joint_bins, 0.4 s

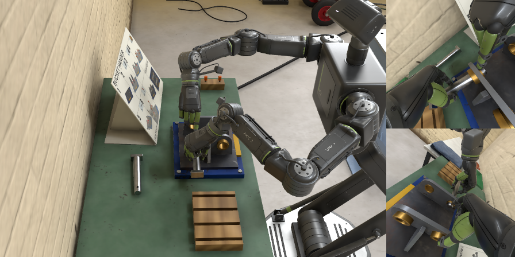R joints 90 11 -83 57 114 -71 -49, 559 40 963, -1 1 -100, -2 100 1, 68, tips 15 -9 123, 15 106 124, 6 43 74, -10 40 66, -21 40 59. L joints 76 45 -69 102 55 -81 55, 556 193 935, -4 -4 -100, -100 -2 5, 9, tips 15 -31 124, 15 -65 125, 7 -45 62, -10 -43 56, -22 -42 51. Torso joints 367. Base. Camera 646 1501 2072, -4 -79 -61, -100 3 3

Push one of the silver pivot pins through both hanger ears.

128 131 129 130 128 127 128 150 128 132 129 128 118 130 128 128 128 128 128 128 128 128 128 128 128 128 128 128 128 128 0 128 128 128 128 128 128 128 128 128 128 128 128 128 128 128 128 128 128 128
